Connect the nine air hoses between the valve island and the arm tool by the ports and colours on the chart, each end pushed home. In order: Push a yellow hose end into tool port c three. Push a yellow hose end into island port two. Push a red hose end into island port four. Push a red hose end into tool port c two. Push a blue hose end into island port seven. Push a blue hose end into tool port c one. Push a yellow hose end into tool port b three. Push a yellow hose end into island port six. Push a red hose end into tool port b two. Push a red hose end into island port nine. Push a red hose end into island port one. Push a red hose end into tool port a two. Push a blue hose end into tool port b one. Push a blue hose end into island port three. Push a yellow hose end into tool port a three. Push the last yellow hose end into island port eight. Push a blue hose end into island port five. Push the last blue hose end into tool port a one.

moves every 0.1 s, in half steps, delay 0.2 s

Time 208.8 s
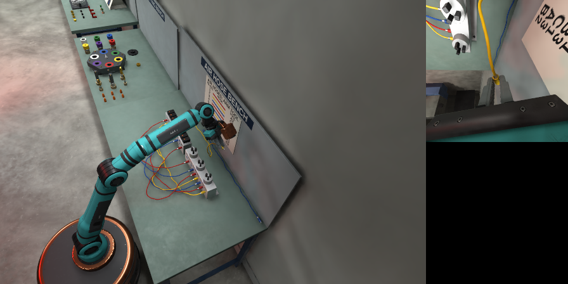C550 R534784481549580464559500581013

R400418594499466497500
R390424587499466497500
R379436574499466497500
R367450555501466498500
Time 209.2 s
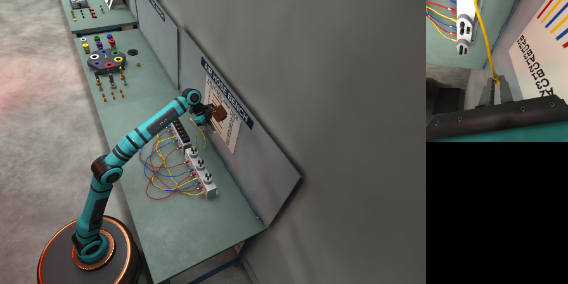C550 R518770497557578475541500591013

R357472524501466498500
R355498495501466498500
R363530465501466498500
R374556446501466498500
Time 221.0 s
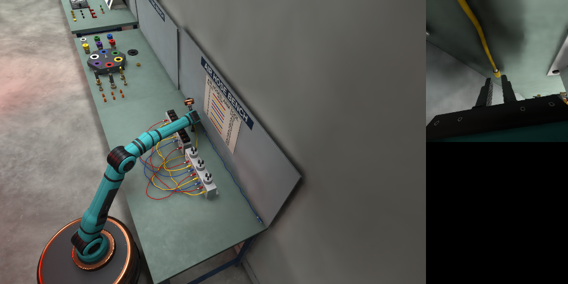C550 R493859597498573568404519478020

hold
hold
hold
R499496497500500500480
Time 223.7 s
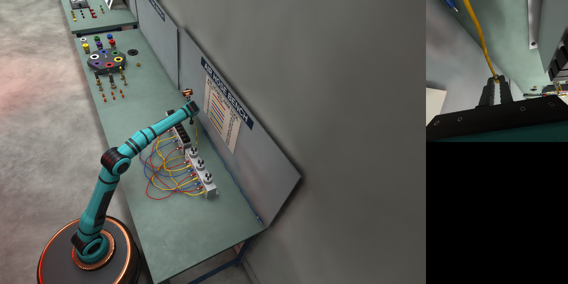C550 R490827588499573568404519478012

R502352441506512501500
R502350436511516504500
R501352434516518505500
R502352432519520504500
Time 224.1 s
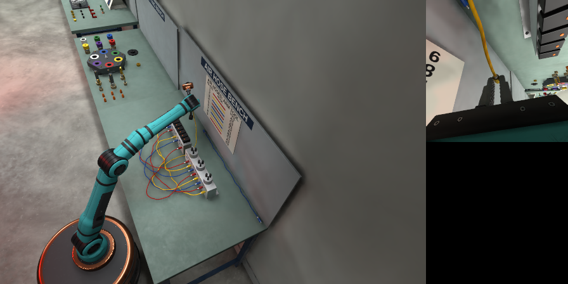C550 R490806580501571570403518484012

R500354431520520505500
R499352430521522503500
R500354428521522503500
R497354425521522503500
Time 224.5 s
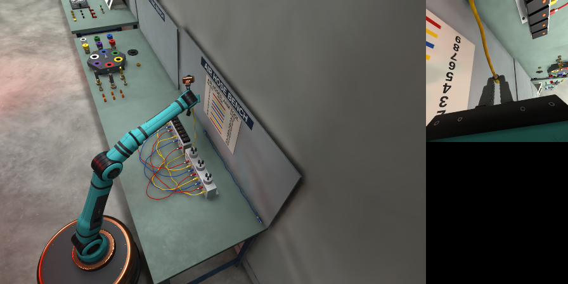C550 R491783570507564576401516496012

R494356423521520503500
R489360420521520503500
R485362418521520500500
R479364416519522499500
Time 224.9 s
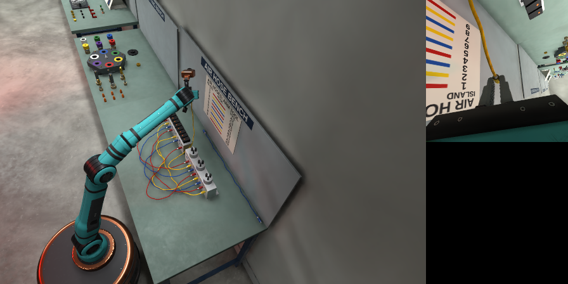C550 R490759557516554582402514510012

R473366415516522500500
R463372412512522500500
R454378407506520501500
R439390405503520502500
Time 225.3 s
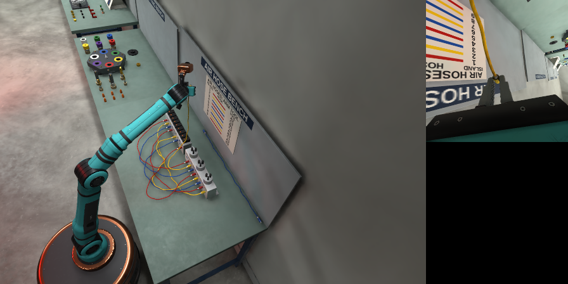C550 R487741546525548584403512521012

R423402405503520502500
R402420406502520501500
R386440409502520501500
R375468412501520503500
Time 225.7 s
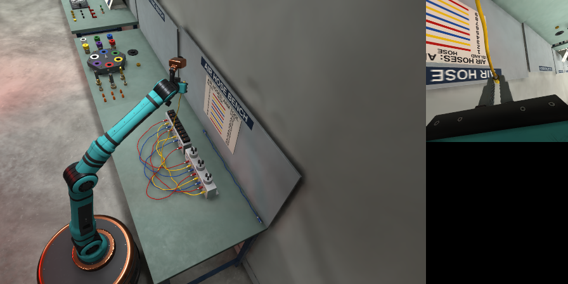C550 R476725531533546582406511532012

R371494419501520503500
R370524425501520503500
R373548432499520502500
R379572437498520503500
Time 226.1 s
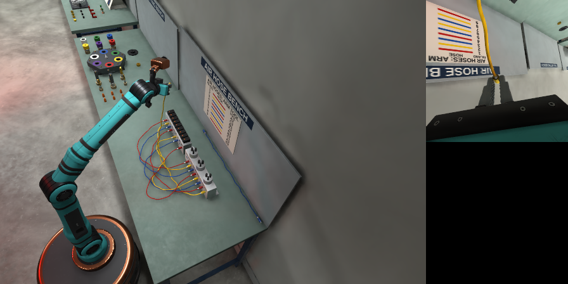C550 R457722519541546579410509542012

R385588443498520503500
R395604446497520505500
R403614451496520507500
R415626456492520509500
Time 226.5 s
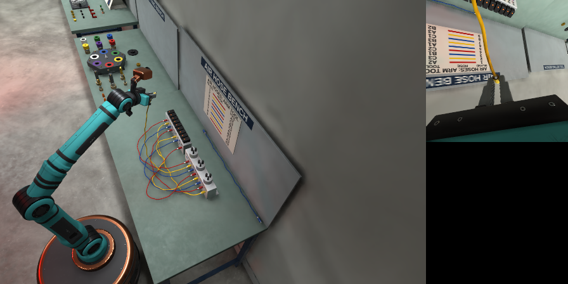C550 R439735510549547574415508552012

R422634462489520512500
R431640467485520514500
R437644473484520516500
R447648476484520516500
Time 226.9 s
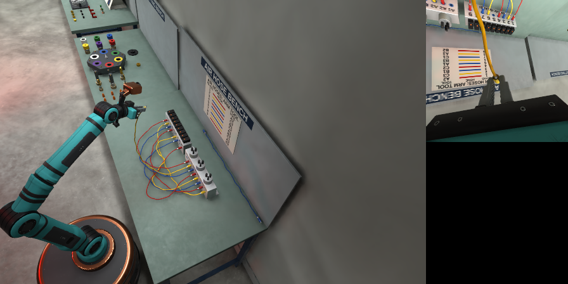C550 R427755504554553566420506560012

R454652480483520518500
R466656483485522519500
R475656488485522519500
R489658496485522519500
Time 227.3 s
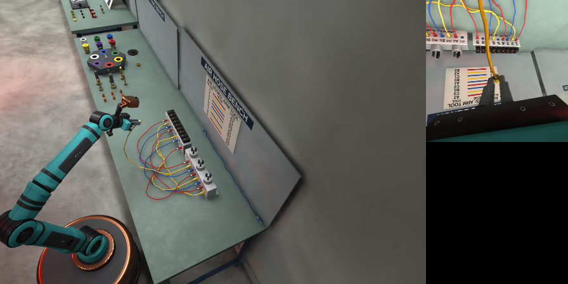C550 R419779501556562555427505568012

R502656504487520518500
R522652515488520516500
R540646523492522514500
R560634532497522510500
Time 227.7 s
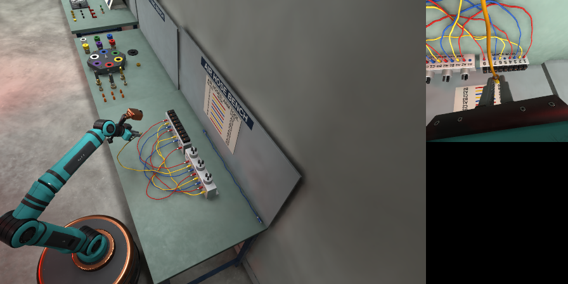C550 R419803501555571544435503576012

R575624538500522504500
R590614545501520503500
R601604549502520501500
R609594551502518501500
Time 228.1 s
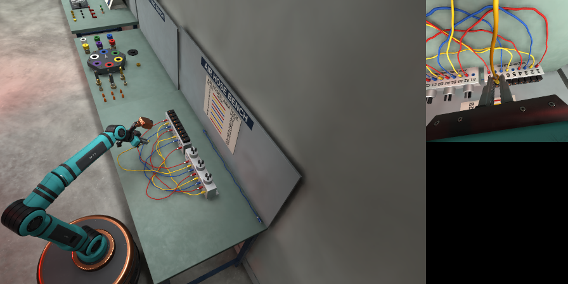C550 R430824507556574536444502583012

R610584554503516499500
R605572551503514499500
R595560548
R584550542
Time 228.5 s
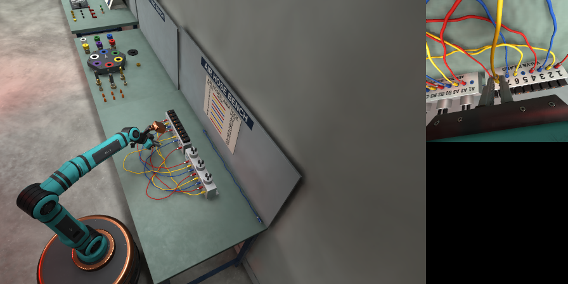C550 R447838515559575532452500588012

R574540536501504498500
R564534530
R555528525
R542522519500500500500
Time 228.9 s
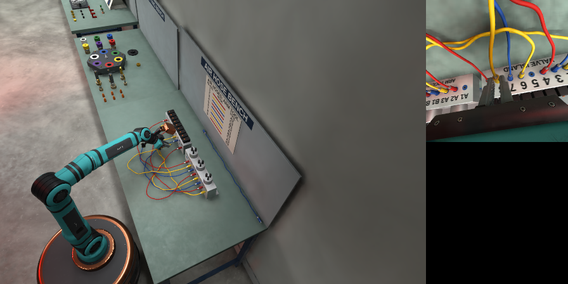C550 R459846522560574530455500589012

R533516514
R523510508
R514504504
R508502502
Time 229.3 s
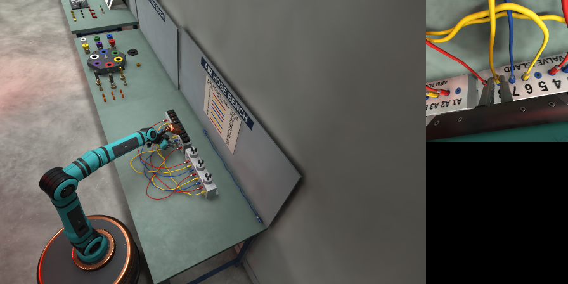C550 R466849525560574530455500589012

hold
hold
hold
hold
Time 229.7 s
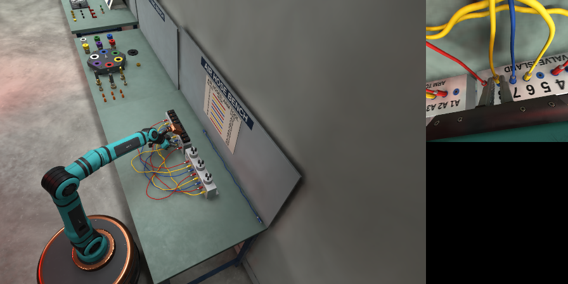C550 R466850525560574530455500589012

R500496500
R502496501
R505496503
R510496503
R510498503
R511498504
R509498505
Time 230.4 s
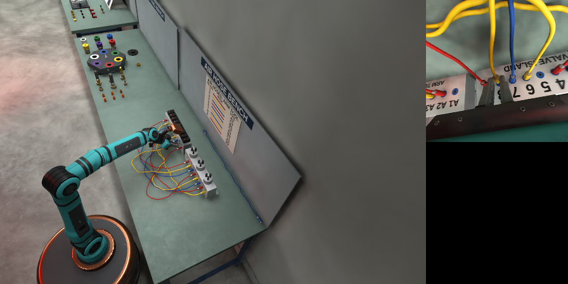C550 R468850526560574530455500589012

R510496506
R510496506
R511496504
R511496504
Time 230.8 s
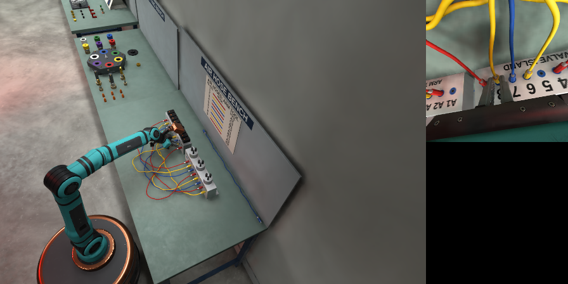C550 R469850527559575530455500589012

R513496505
R513496505
R515496506
R515496506
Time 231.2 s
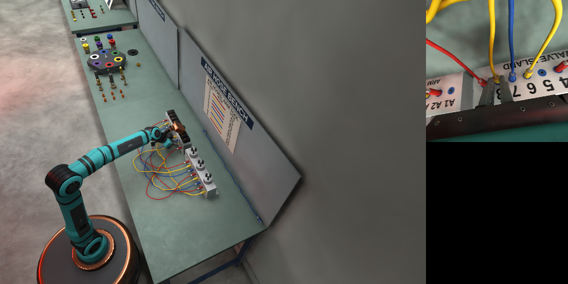C550 R470850528559575530455500589012

R513496505
R499498497501500498500
hold
hold
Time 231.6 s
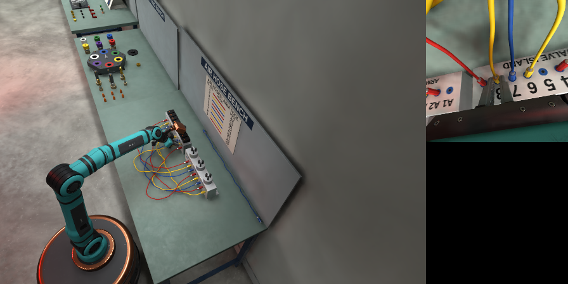C550 R471850528559576529455501589012

hold
hold
hold
R499496497503500499500
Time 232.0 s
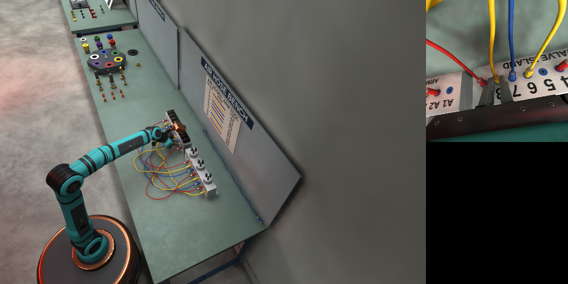C550 R471850528559575530455500589012

R498496496
hold
hold
R498496496500500500514
R498496496500500500509
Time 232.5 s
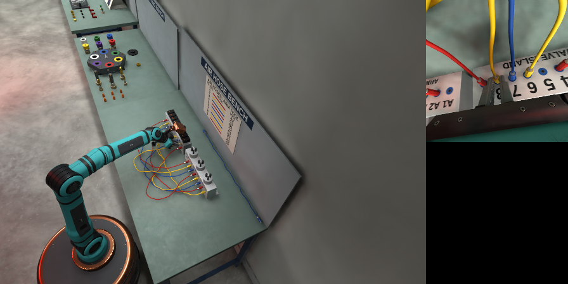C550 R471850528560574531455500589012

hold
hold
R498496499
R493480496
R486458492500500500507
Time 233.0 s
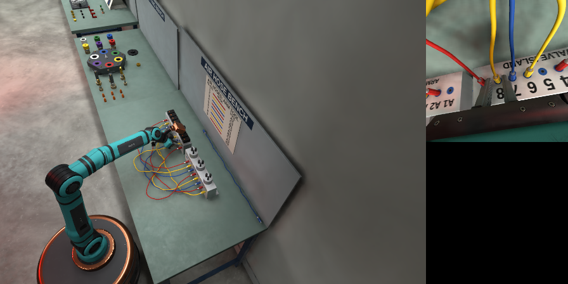C550 R471849528560574531455500589021

R481426489500492500500
R478400490498484499510
R482386494498470499500
R489382503498460499510
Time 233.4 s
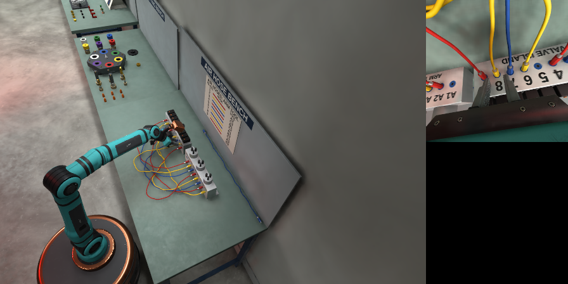C550 R468839527558574533451500587039

R502386513498452499500
R514390524498448499510
R527398537498446499500
R539408548498446499510
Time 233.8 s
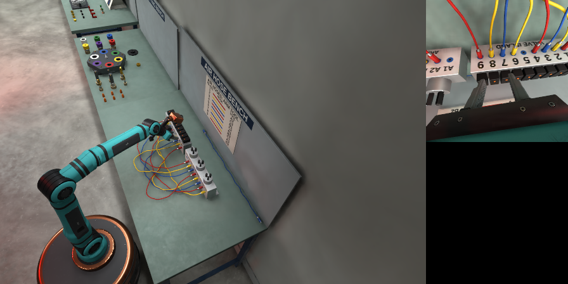C550 R468824528550575543433502575059

R550424561498446499500
R558442568498446499510
R564464574499448497500
R570484575501448498509
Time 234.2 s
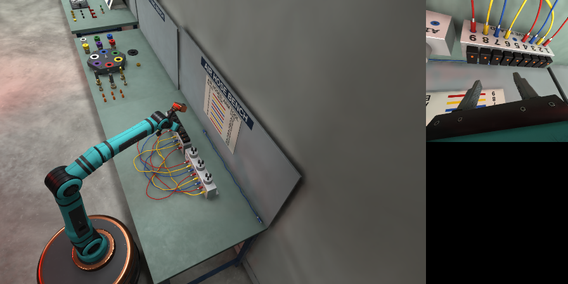C550 R475811537536576554415503553079

R570508575501448498500
R569528572501446498500
R565548567499446497500
R560562560499446497500
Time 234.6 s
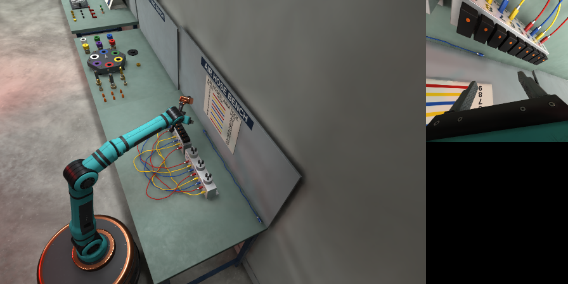C550 R485811549520576562404504527088

R553574551499448497500
R549584544501448498500
R544590537501448498500
R539596532501448498500
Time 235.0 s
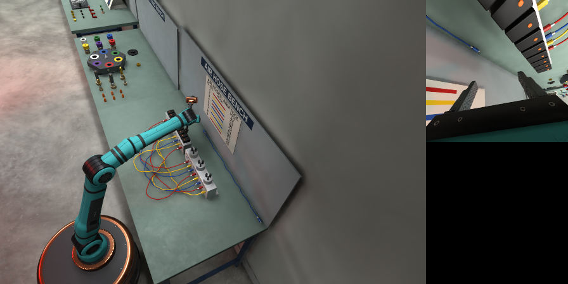C550 R494822558503576565400506499088

R533600526499448497500
R529600521498452499500
R525594517500462500500
R521582512500474500500
